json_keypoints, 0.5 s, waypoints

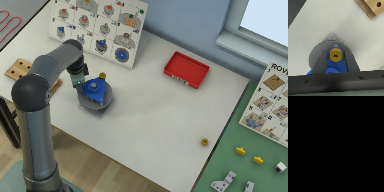R 449 166 952, 0 0 -100, 66 75 0, 34. Base. Camera -184 -446 2303, 46 24 -86, 51 -86 3
{"arm": {"points": [449.1, 166.4, 1072.0, 431.0, 146.2, 952.0, 466.9, 186.5, 952.0]}, "base": [0.0, 0.0, 0.000]}

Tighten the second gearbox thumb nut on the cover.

{"arm": {"points": [449.5, 166.2, 1072.6, 455.7, 139.8, 952.6, 443.2, 192.3, 952.5]}, "base": [0.0, 0.1, 0.000]}
